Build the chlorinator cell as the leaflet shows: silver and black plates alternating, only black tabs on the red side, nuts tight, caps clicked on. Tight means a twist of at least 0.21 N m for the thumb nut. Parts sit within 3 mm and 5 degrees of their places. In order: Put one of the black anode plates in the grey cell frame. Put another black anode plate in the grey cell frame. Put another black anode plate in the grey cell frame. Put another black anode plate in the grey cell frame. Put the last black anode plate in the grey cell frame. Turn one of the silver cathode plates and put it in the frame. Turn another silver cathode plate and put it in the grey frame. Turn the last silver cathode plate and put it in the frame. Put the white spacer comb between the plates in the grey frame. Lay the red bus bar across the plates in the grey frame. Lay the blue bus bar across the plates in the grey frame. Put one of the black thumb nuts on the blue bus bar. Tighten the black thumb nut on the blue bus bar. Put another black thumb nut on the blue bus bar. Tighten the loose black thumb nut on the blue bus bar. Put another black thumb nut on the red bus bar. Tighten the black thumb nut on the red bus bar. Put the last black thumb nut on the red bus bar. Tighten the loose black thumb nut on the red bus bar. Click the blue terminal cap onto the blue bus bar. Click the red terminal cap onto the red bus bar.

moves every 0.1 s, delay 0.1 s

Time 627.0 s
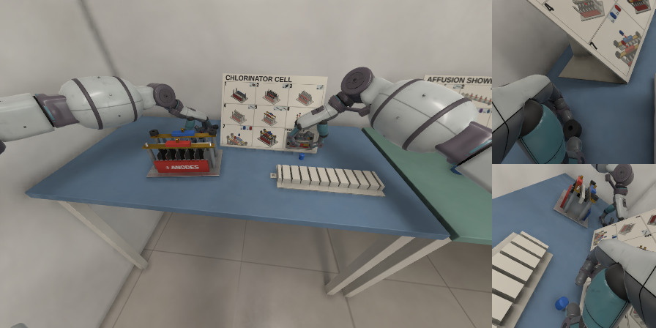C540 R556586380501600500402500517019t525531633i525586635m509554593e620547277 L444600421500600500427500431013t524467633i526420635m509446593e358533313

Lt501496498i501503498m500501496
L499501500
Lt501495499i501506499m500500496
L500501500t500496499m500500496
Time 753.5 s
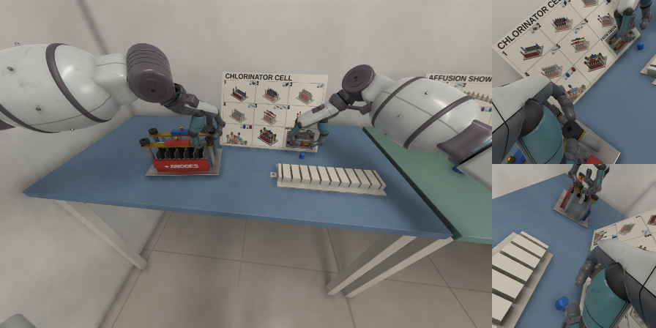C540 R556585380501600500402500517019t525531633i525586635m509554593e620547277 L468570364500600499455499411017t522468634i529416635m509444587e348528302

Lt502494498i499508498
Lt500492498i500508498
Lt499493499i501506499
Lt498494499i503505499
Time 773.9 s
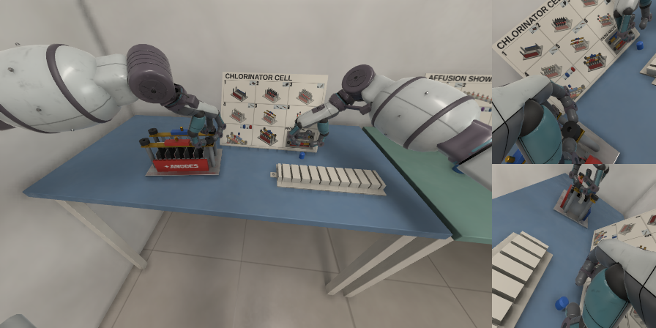C540 R556585380501600500402500517019t525531633i525586635m509554593e620547277 L468570364500600499455499411009t515464633i535424635m509444587e347528302

Lt498491498i501507498
Lt497499500i504500500
Lt496502500i504496500
Lt497503500i503495500
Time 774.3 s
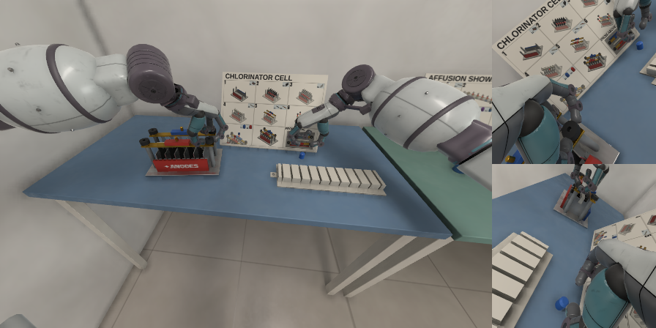C540 R556585380501600500402500517019t525531633i525586635m509554593e620547277 L468570364500600499455499411006t510461633i541426635m509444587e348528302

Lt503504500i497494500
Lt510505500i490493500
Lt515505500i486494500
Lt513503500i488497500
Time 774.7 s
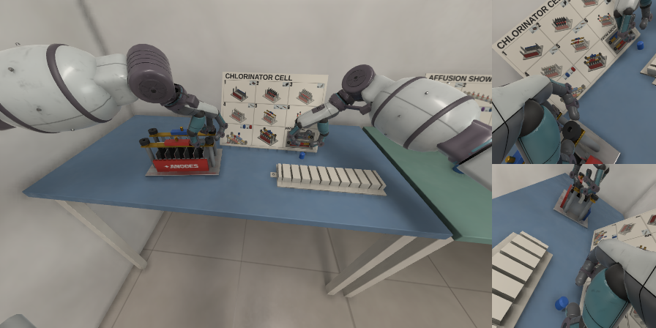C540 R556585380501600500402500517019t525531633i525586635m509554593e620547277 L468570364500600499455499411015t515466633i536418635m509444587e348528302

Lt508499499i493502499
Lt503495499i498506499
Lt501493499i500509499
Lt499493499i501507499
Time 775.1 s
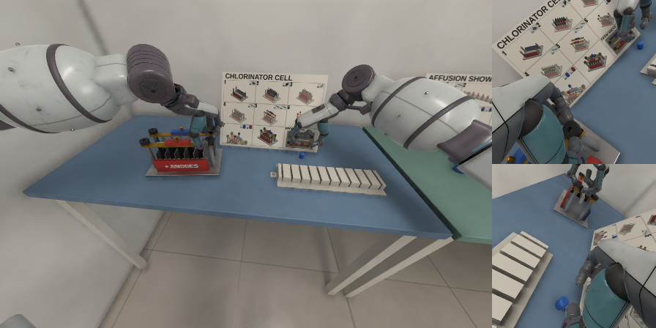C540 R556585380501600500402500517019t525531633i525586635m509554593e620547277 L468570364500600499455499411014t525466633i527420634m509444587e348528302

Li502505499
Lt497494498i503505498
Lt496494498i504505498
Lt495493498i505506498
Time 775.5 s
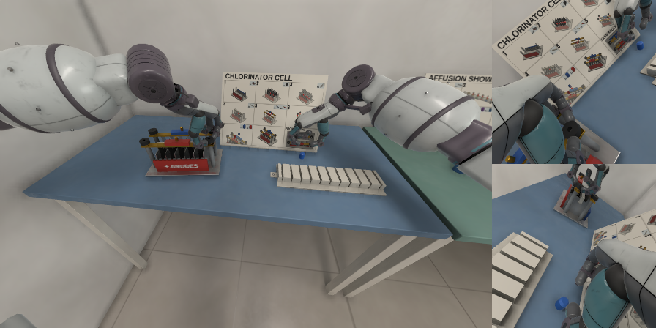C540 R556585380501600500402500517019t525531633i525586635m509554593e620547277 L468570364500600499455499411012t523465634i529421635m509444587e347528302

Lt494492498i505507498
Lt495491498i505507498
Lt496490498i504507498
Lt497490499i502507499
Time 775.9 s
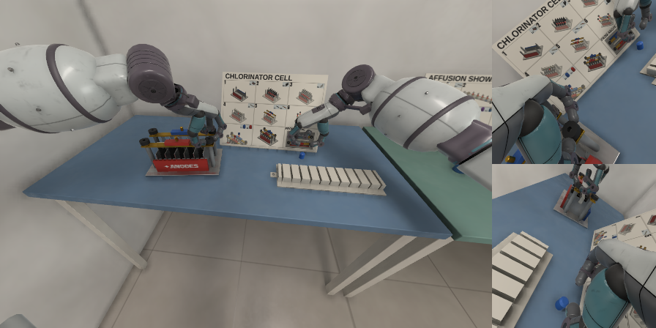C540 R556585380501600500402500517019t525531633i525586635m509554593e620547277 L468570364500600499455499411009t514463633i537425634m509444587e348528302

Lt496497500i503501501
Lt496501500i504497501
Lt497503500i503496500
Lt501504500i500495500
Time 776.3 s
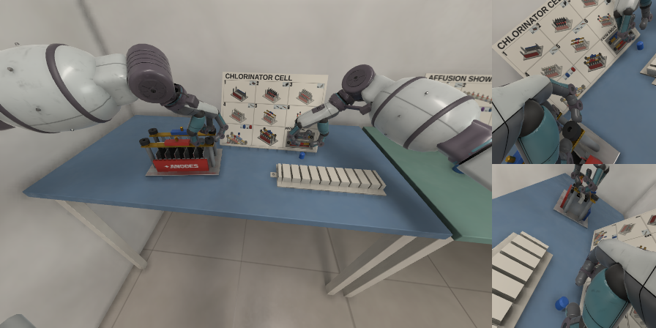C540 R556585380501600500402500517019t525531633i525586635m509554593e620547277 L468570364500600499455499411007t509462634i542425635m509444587e348528302

Lt508505500i493494500
Lt514505500i487494500
Lt515504499i486495499
Lt510500499i491499499
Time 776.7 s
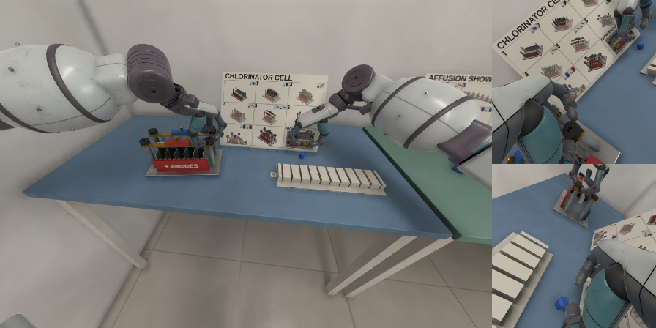C540 R556585380501600500402500517019t525531633i525586635m509554593e620547277 L468570364500600499455499411016t518467634i533417635m509444587e348528302

Lt504497499i496504499
Lt502493499i500508499
Lt500493499i501509499
Lt499494499
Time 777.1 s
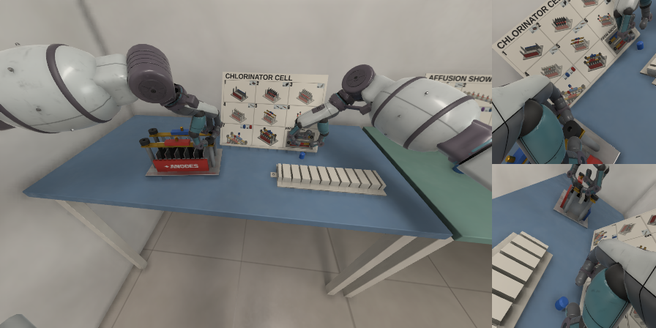C540 R556585380501600500402500517019t525531633i525586635m509554593e620547277 L468570364500600499455499411014t525466633i527421634m509444587e348528302

Lt498494498i502505498
Lt497493498i504505498
Lt495493498i505506498
Lt494492498i506507498
Lt494491498i505507498
